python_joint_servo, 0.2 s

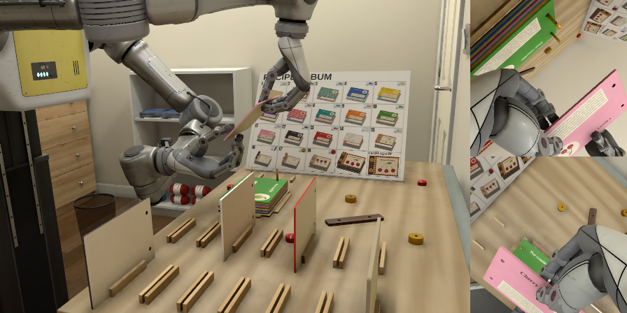R joints 86 21 -62 70 92 -98 61, 640 50 1077, -71 0 -71, 70 12 -70, 0, tips 17 42 134, 25 57 135, 6 55 135, -11 53 131. L joints 44 20 -92 95 -53 -100 -80, 571 11 1011, 71 0 71, -70 -14 70, 17, tips 16 -34 134, 25 -66 136, 7 -68 135, -12 -68 132. Torso joints 774. Base. Camera 912 -821 1198, -36 90 -25, 93 36 -4
right.servo_j([1.493, 0.362, -1.090, 1.222, 1.610, -1.710, 1.060])
right.gripper.move(0.000)
right.move_thumb(0.017, 0.042, 0.134)
right.move_index(0.025, 0.057, 0.135)
right.move_middle(0.006, 0.055, 0.135)
right.move_ring(-0.011, 0.053, 0.131)
left.servo_j([0.761, 0.350, -1.599, 1.659, -0.929, -1.742, -1.396])
left.gripper.move(0.017)
left.move_thumb(0.016, -0.034, 0.134)
left.move_index(0.025, -0.066, 0.136)
left.move_middle(0.007, -0.068, 0.135)
left.move_ring(-0.012, -0.068, 0.132)
torso.move(0.774)
base.move(0.000, 0.000, 0.000)

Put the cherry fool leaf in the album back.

right.move_thumb(0.015, 0.057, 0.128)
right.move_index(0.023, 0.048, 0.131)
right.move_middle(0.006, 0.052, 0.133)
right.move_ring(-0.012, 0.051, 0.130)
left.gripper.move(0.008)
left.move_thumb(0.017, -0.037, 0.134)
left.move_index(0.025, -0.059, 0.135)
left.move_middle(0.007, -0.063, 0.135)
left.move_ring(-0.012, -0.062, 0.132)
